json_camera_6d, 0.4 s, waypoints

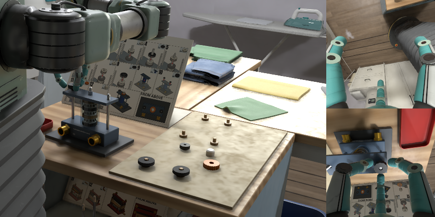R -259 -72 1409, -6 94 32, -43 -32 85, 36, tips 0 -26 147, 23 13 147, -22 13 146. L -628 -201 1233, -6 94 32, 99 11 -12, 142, tips 0 82 147, 71 -41 147, -71 -41 147. Base. Camera 1429, 7 -94 -33
{"right": {"position": [-0.259, -0.072, 1.409], "rotation": [-0.902, 0.088, -0.423, -0.428, -0.317, 0.846], "gripper": 0.036, "thumb": [0.000, -0.026, 0.147], "index": [0.023, 0.013, 0.147], "middle": [-0.022, 0.013, 0.146]}, "left": {"position": [-0.628, -0.201, 1.233], "rotation": [0.153, -0.311, 0.938, 0.986, 0.110, -0.125], "gripper": 0.142, "thumb": [0.000, 0.082, 0.147], "index": [0.071, -0.041, 0.147], "middle": [-0.071, -0.041, 0.147]}, "base": [0.000, 0.000, 0.000]}

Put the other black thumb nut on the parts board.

{"right": {"position": [-0.258, -0.072, 1.409], "rotation": [-0.900, 0.089, -0.426, -0.431, -0.317, 0.845], "gripper": 0.024, "thumb": [0.000, -0.019, 0.147], "index": [0.018, 0.010, 0.147], "middle": [-0.017, 0.009, 0.147]}, "left": {"position": [-0.628, -0.201, 1.233], "rotation": [0.153, -0.312, 0.938, 0.986, 0.111, -0.124], "gripper": 0.142, "thumb": [0.000, 0.082, 0.147], "index": [0.071, -0.041, 0.147], "middle": [-0.071, -0.041, 0.147]}, "base": [0.000, 0.000, 0.000]}
